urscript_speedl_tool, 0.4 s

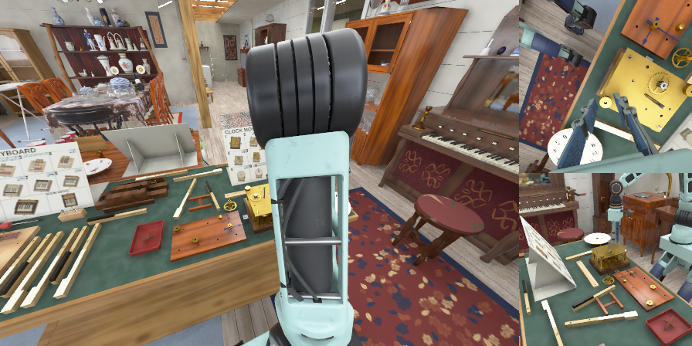R 92 482 482, 0 100 0, -88 0 48, 39. Base. Camera 603, 0 58 81, 100 0 0

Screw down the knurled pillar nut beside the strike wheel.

speedl(in_tool([0.000, 0.000, 0.000, 0.00, 0.00, 0.00]), a=5)
rq_move(255)
set_base([0.000, 0.000, 0.000])
